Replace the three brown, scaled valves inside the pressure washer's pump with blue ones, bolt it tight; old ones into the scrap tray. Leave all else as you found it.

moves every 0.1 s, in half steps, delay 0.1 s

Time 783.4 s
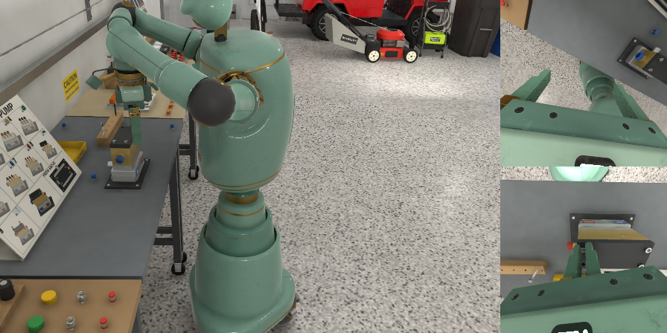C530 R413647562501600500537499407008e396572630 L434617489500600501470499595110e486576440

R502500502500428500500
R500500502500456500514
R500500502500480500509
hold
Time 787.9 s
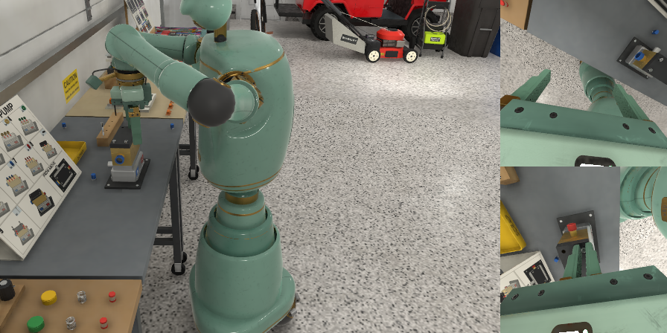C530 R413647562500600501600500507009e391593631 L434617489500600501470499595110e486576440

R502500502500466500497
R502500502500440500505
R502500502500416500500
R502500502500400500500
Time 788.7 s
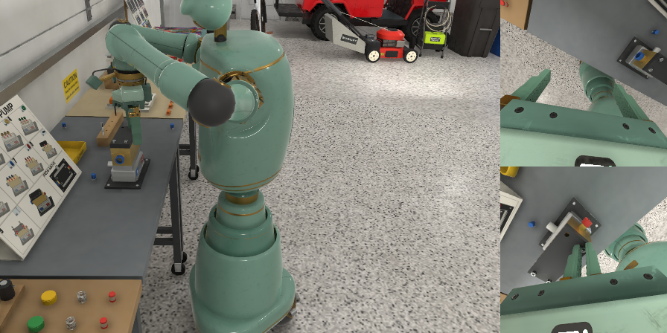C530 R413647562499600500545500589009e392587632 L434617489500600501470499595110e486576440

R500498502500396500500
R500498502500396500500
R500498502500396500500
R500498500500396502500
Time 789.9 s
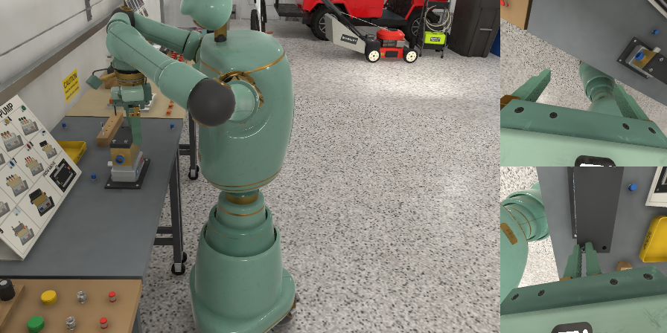C530 R413647562500600499406500465009e395576631 L434617489500600501470499595110e486576440

R502498500500396500500
R502498500500396500500
R502498500500396500500
R502498500500396500500
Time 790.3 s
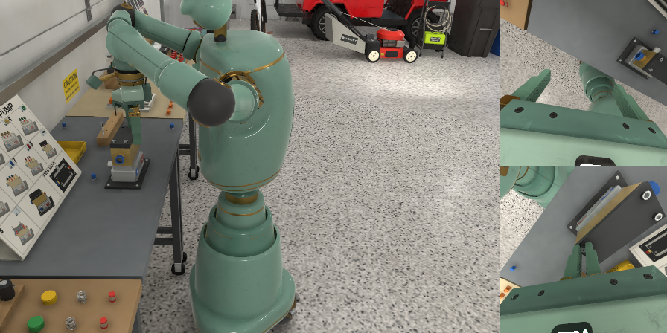C530 R413646562501600500459500409009e396573630 L434617489500600501470499595110e486576440

R502498502500396500500
R502498502500396500500
R502498502500396500500
R502498502500406500500
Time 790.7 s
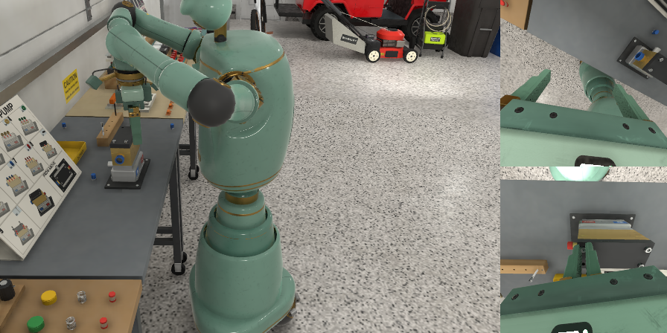C530 R413646562500600500537500407009e396572630 L434617488500600501470499595110e486576440

R502498502502428500500
R502498502502456500515
R502498502500482500509
R502498502500496500500
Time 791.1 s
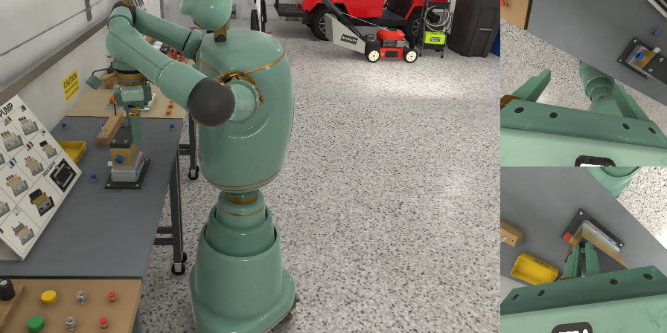C530 R413646562500600501580500440017e397570630 L434617488500600501470499595110e486576440

hold
R500500500500512500500
R500500500500534500500
R500498500500560500500
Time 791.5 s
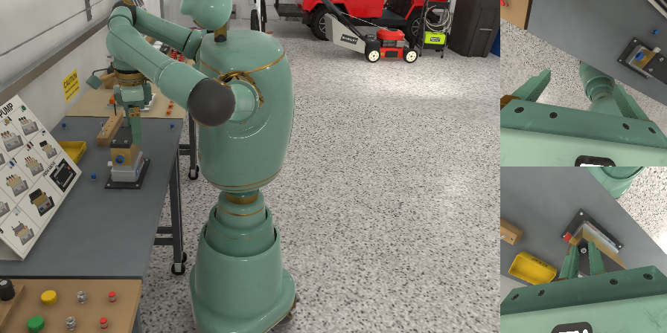C530 R413646562500600501579500439018e397570630 L434617489500600501470499595110e486576440

R500498500500584500500
R500500500500600500500
R502500500500604500500
R502498500500604500500e498502502
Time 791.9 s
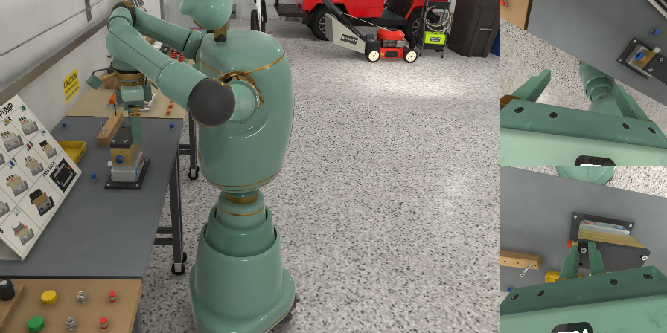C530 R413646562501600501531500405018e396572630 L434617489500600501470499595110e486576440

R502498502500604500500
R500498502500604500500
R500500500500604500500
R500500500500604502500
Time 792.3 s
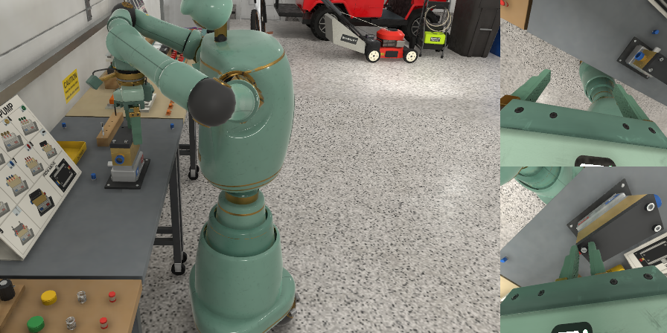C530 R413646562501600500454500411018e396573630 L434617489500600501470499595110e486576440

R502500500500604502500
R502500500498604500500
R500500502498604500500
R500500502500604500500
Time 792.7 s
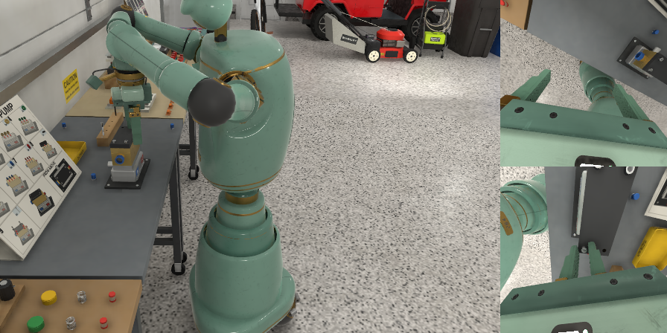C530 R413646562500600499404500471018e395576631 L434617489500600501470499595110e486576440

R502500500500606500500
R500500500500606500500
R500498502500604500500
R500498502500604500500
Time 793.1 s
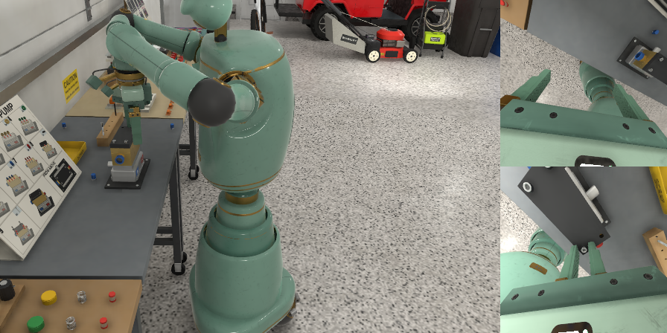C530 R413646562500600499413500549018e394579631 L434617489500600501470499595110e486576440

R502500500500604500500
R502500500500604500500
R500500502500604500500
R500500502500604500500e498512498
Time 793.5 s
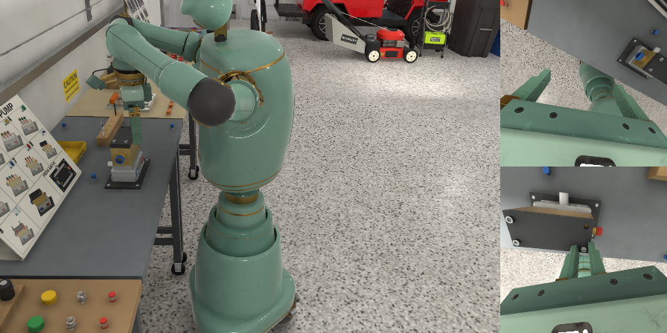C530 R413646562499600500473500596018e393582632 L434617489500600501470499595110e486576440

R500500500500604500500e498510498
R502498500500604500500
R502498500500604500500
R500500500500604500500
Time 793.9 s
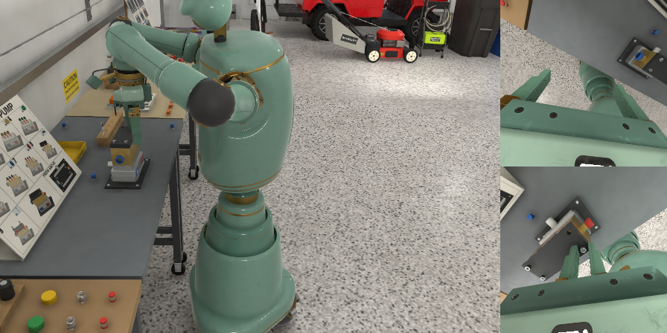C530 R413646562499600500550500586018e392585632 L434617489500600501470499595110e486576440

R500500502500604500500
R500500502500592500500
R500498500500572500500
R500498500500546500500
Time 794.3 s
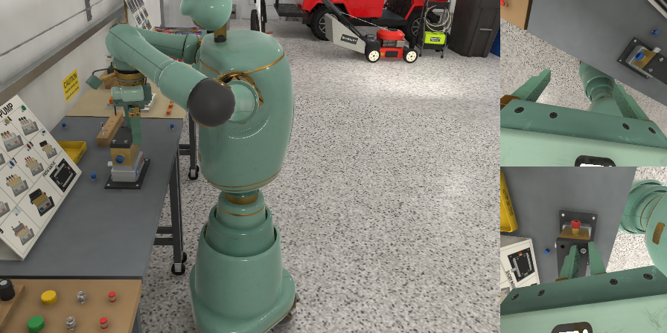C530 R413646563499600501596500528018e391590632 L434617489500600501470499595110e486576440

R500500500500520500500
hold
hold
R502498500500498500489
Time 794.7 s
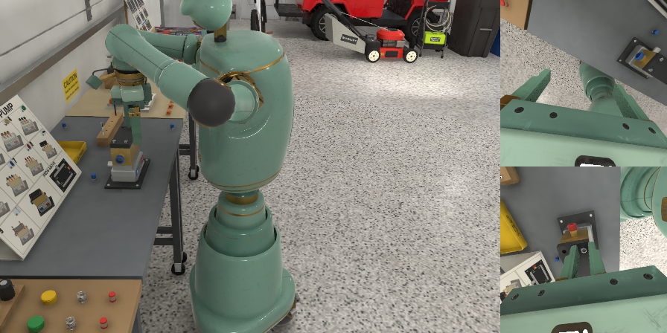C530 R413646563500600501600500507018e391591632 L434617489500600501470499595110e486576440

hold
hold
hold
R502498500500496500500
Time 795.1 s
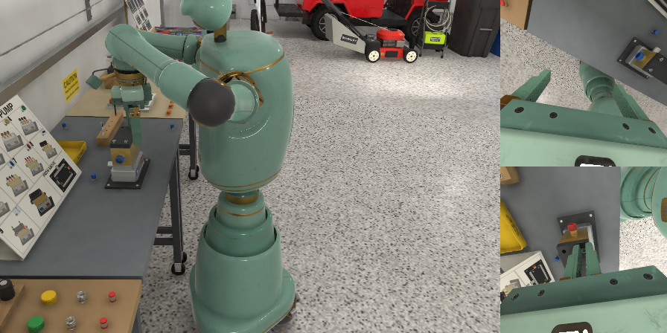C530 R413646563500600501600500507009e391591632 L434617489500600501470499595110e486576440

R502500500500478500500
R502500500500454500500
R502498500500428500500
R502498500500406500500
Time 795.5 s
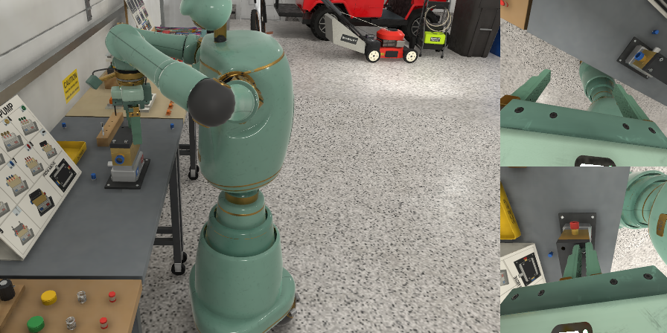C530 R413646562500600501595500532009e391590632 L434617489500600501470499595110e486576440

R502500500500398500500
R502500500500396500500
R502500500500396500500
R502500500500394500500
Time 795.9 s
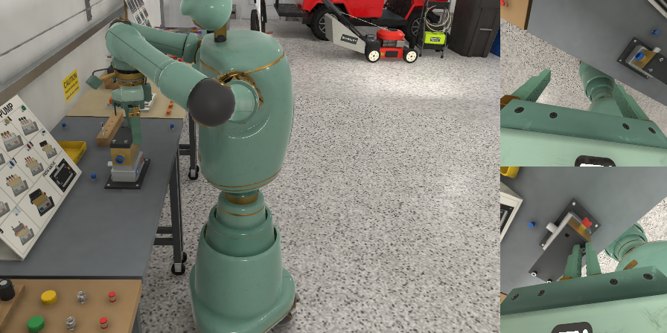C530 R413646562499600500545500589009e392586632 L434617489500600501470499595110e486576440

R502500502500394500500
R502500502500396500500
R502500502500396500500
R502500502500396500500
